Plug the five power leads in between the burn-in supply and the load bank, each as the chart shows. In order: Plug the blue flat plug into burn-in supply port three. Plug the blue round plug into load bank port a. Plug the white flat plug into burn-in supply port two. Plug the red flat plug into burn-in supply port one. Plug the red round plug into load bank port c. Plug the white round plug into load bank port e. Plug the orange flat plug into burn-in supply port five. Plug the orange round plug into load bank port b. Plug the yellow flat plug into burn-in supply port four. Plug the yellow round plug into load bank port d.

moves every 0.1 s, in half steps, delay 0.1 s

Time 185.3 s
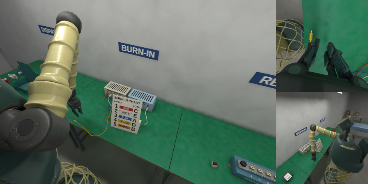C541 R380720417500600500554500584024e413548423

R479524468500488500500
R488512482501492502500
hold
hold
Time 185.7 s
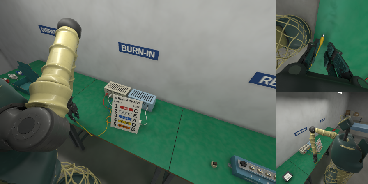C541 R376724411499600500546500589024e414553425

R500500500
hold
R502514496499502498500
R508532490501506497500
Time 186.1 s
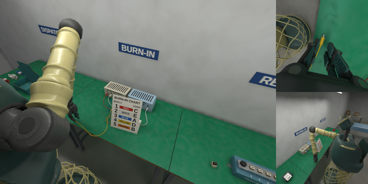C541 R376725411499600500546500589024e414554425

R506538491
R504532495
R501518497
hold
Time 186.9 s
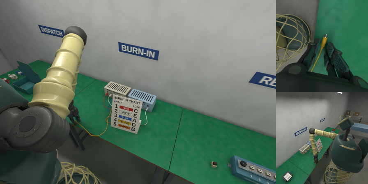C541 R377732410500600500549500587024e417562428

R498508501
R497508499
R499506498
R500506500
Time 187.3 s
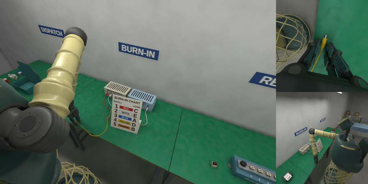C541 R377733409500600500548500587024e417564429

R500506500
R500506500
R500500500
hold
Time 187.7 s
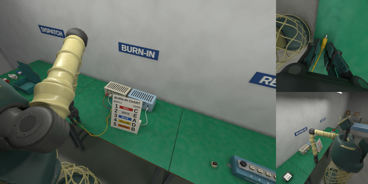C541 R377734409500600500549500587024e418565429

hold
hold
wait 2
R500498500500500500476
R500496500
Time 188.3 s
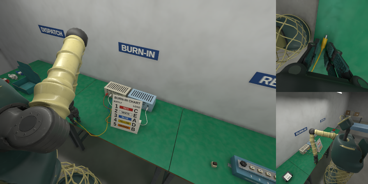C541 R377734409500600500549500587024e417565429

hold
hold
R499500498
hold
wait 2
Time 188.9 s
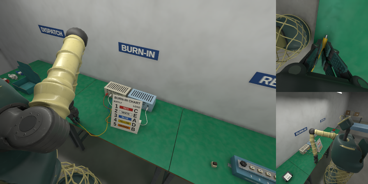C541 R377734409500600500549500587011e417564429

R501482502500502500500
R503462508500504500500
R509442518498510501500
R517432529498514501500
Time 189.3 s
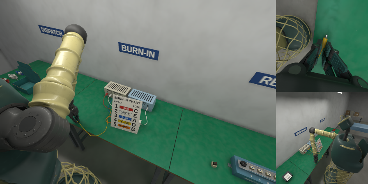C541 R378726411500600500552500585011e418556426

R537438552500520500500
R555452572500526500500
R562464579500530500500
R565470579500530500500e591480492
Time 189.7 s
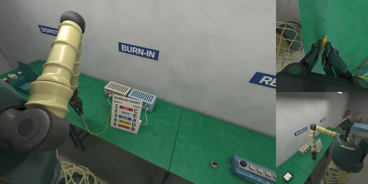C541 R388715425500600500567500575011e424543422

R566474578500528500500e615498496
R569476579500528500500e615506493
R569482575500530500500e603510492
R571486571502532499500e592512490
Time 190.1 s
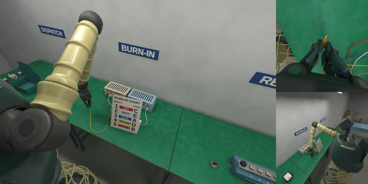C541 R403710442499600500581501558011e449543420

R577490569501534497500e580512487
R582490566499536498500e572510486
R585488559500536500500e570506482
R586486551502536499500e566504480
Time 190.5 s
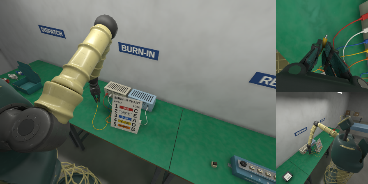C541 R420708456500600499594501535011e467546417

R591488543502536499500e564504477
R596490537502536499500e561504476
R600492525502536499500e560502475
R601492515500536500500
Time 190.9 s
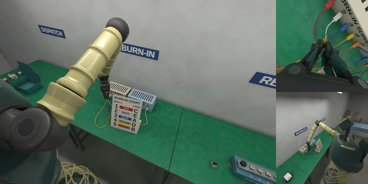C541 R441706464500600500600500508011e481547412

R599494497500534500500
R599498483500532500500
R600500474501528497500e553494465
R602502473499526498500
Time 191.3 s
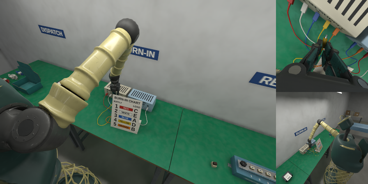C541 R463705462500600500599500484011e493546404

R602502469500524500500
R601502464500520500500
R597502462499516498500e556496454
R594506461499514498500e557506455
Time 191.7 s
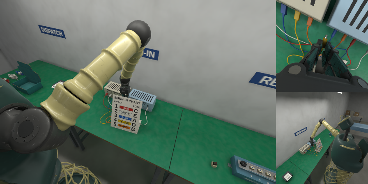C541 R486706454499600500595501469011e506546394

R596510463499512498500e556508454
R596514463500510500500e554514455
R594526464502508499500e553524457
R589536465501506497500
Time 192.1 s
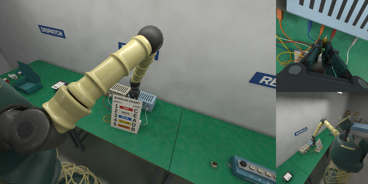C541 R507709446499600500592501461011e519549384

R568546472
R547548483
R525544491
R513532494
